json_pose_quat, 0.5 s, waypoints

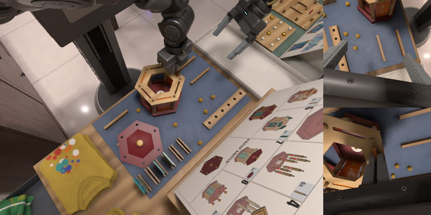R 424 82 165, 1 0 -100, 1 100 0, 3. L 493 252 230, -15 -54 -83, -88 45 -13, 110. Base. Camera 666 -186 703, -28 23 -93, 67 74 -1
{"right": {"position": [0.424, 0.082, 0.165], "rotation": [0.005, 0.005, 1.000, 0.000], "gripper": 0.003}, "left": {"position": [0.493, 0.252, 0.230], "rotation": [0.212, 0.485, -0.824, 0.202], "gripper": 0.110}, "base": [0.000, 0.000, 0.000]}

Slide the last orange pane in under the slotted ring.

{"right": {"position": [0.424, 0.082, 0.161], "gripper": 0.000}, "left": {"position": [0.493, 0.251, 0.230]}}
